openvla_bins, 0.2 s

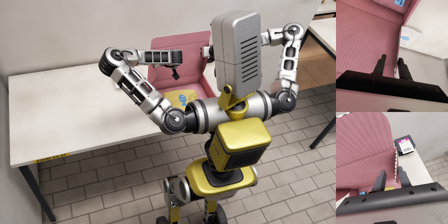R 192 -296 1487, -22 -12 97, 97 -11 21, 34. L -50 -240 1414, -38 -8 92, -90 28 -34, 33. Base. Camera 1196, 9 -63 -77

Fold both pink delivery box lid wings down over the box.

122 128 128 128 128 128 76 132 125 131 128 128 128 76 128 128 128
